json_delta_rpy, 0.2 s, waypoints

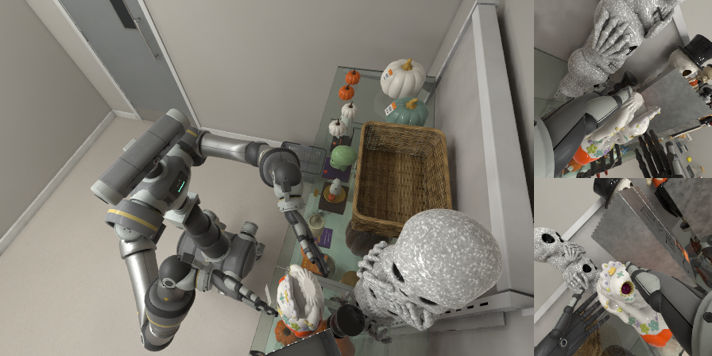R 551 -232 179, 68 73 -7, 72 -68 -12, 25, tips 46 87 62, 22 121 81, 3 129 86, -15 122 81, -33 101 74. L 601 -195 195, -22 -96 -17, -94 16 31, 40, tips 58 -73 73, 29 -122 78, 5 -130 85, -20 -124 78, -41 -104 69. Camera 668 -340 799, -26 48 -84, 94 32 -11

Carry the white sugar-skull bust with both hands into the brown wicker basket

{"right": {"position": {"x": 6.7, "y": 9.0, "z": 0.0}, "rotation": {"roll": 0.1, "pitch": 0.0, "yaw": 0.1}, "thumb": {"thumb_x": -0.2, "thumb_y": 0.1, "thumb_z": 0.0}, "index": {"index_x": 0.1, "index_y": -0.6, "index_z": 0.8}, "middle": {"middle_x": 0.0, "middle_y": 0.1, "middle_z": -0.2}, "ring": {"ring_x": 0.0, "ring_y": 0.0, "ring_z": -1.0}, "little": {"little_x": -0.3, "little_y": 1.3, "little_z": -2.0}}, "left": {"position": {"x": -5.6, "y": -17.5, "z": -5.0}, "rotation": {"roll": 0.0, "pitch": 0.0, "yaw": 0.1}, "thumb": {"thumb_x": -0.2, "thumb_y": -0.2, "thumb_z": -0.1}, "index": {"index_x": -0.1, "index_y": 0.0, "index_z": 0.0}, "middle": {"middle_x": -0.3, "middle_y": -1.9, "middle_z": -3.2}, "ring": {"ring_x": 0.7, "ring_y": 0.4, "ring_z": 0.3}, "little": {"little_x": -0.1, "little_y": -0.1, "little_z": -0.1}}}
